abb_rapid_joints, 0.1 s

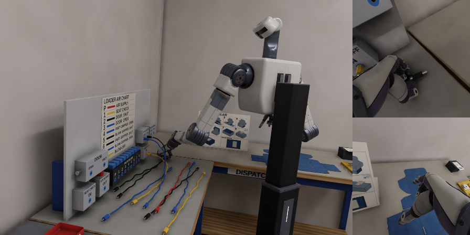R joints -16 23 18 130 -5 -93 83, 391 -460 228, 36 4 -93, 10 -99 0, 72, tips 15 -12 123, 15 105 124, 6 43 74, -10 40 66, -22 39 60. L joints 14 21 -27 71 -4 -44 75, 588 257 -4, 19 -25 -95, -80 -60 0, 8, tips 18 -31 106, 18 -63 108, 7 -43 74, -10 -40 66, -21 -39 59. Torso joints 936. Base. Camera -927 1199 574, 82 -55 -16, -54 -84 7
T_ROB_R: MoveAbsJ [-15.6,23.1,18.5,129.7,-5.3,-93.1,83.1], vmax, fine, tool0;
T_ROB_R: g_MoveTo 71.7;
T_ROB_R: Set_thumb [15.1,-12.3,123.0];
T_ROB_R: Set_index [15.0,105.5,123.6];
T_ROB_R: Set_middle [6.1,43.3,74.4];
T_ROB_R: Set_ring [-9.8,39.9,66.3];
T_ROB_R: Set_little [-21.6,38.8,60.0];
T_ROB_L: MoveAbsJ [13.8,21.0,-27.0,71.4,-3.8,-44.0,75.3], vmax, fine, tool0;
T_ROB_L: g_MoveTo 7.8;
T_ROB_L: Set_thumb [17.6,-30.6,106.1];
T_ROB_L: Set_index [17.7,-63.4,107.9];
T_ROB_L: Set_middle [6.6,-43.5,74.1];
T_ROB_L: Set_ring [-9.8,-40.1,65.7];
T_ROB_L: Set_little [-21.5,-39.2,59.4];
Set_torso [936.4];
Set_base [0.0,0.0,0.0];

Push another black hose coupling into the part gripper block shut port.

T_ROB_R: MoveAbsJ [-15.5,23.1,18.4,129.7,-5.4,-93.1,83.1], vmax, fine, tool0;
T_ROB_R: g_MoveTo 71.6;
T_ROB_R: Set_thumb [14.9,-11.9,123.1];
T_ROB_R: Set_index [14.8,105.7,124.1];
T_ROB_R: Set_middle [6.1,43.3,74.2];
T_ROB_R: Set_ring [-9.7,40.2,66.1];
T_ROB_R: Set_little [-21.5,38.7,59.6];
T_ROB_L: MoveAbsJ [13.8,21.0,-27.0,71.3,-3.7,-43.9,75.2], vmax, fine, tool0;
T_ROB_L: g_MoveTo 1.6;
T_ROB_L: Set_thumb [17.7,-34.7,106.2];
T_ROB_L: Set_index [18.7,-58.2,107.9];
T_ROB_L: Set_middle [6.6,-43.5,74.2];
T_ROB_L: Set_ring [-9.8,-40.2,65.8];
T_ROB_L: Set_little [-21.1,-39.1,59.7];
Set_base [-0.1,0.1,0.0];
